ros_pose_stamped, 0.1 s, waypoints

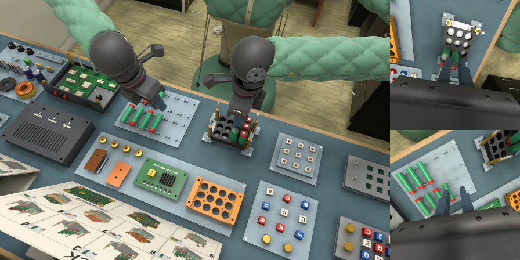R 766 -44 98, -20 26 -94, 25 95 21, 23. L 724 170 91, 1 0 -100, -100 0 -1, 17. Base. Camera 1134 222 698, -47 -21 -86, -38 93 -1
right_pose: {position: {x: 0.7655, y: -0.0444, z: 0.0983}, orientation: {x: -0.112, y: -0.980, z: -0.119, w: 0.117}}
right_gripper: {position: 0.0227}
left_pose: {position: {x: 0.7236, y: 0.1701, z: 0.0910}, orientation: {x: -0.709, y: 0.705, z: -0.004, w: 0.001}}
left_gripper: {position: 0.0167}
base: {forward: 0.0000, left: 0.0000, turn_left: 0.000}

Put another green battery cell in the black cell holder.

right_pose: {position: {x: 0.7739, y: -0.0518, z: 0.0783}, orientation: {x: -0.054, y: -0.995, z: -0.060, w: 0.060}}
left_pose: {position: {x: 0.7236, y: 0.1705, z: 0.0910}, orientation: {x: -0.706, y: 0.708, z: -0.001, w: -0.003}}
left_gripper: {position: 0.0000}
base: {forward: -0.0004, left: -0.0001, turn_left: -0.001}
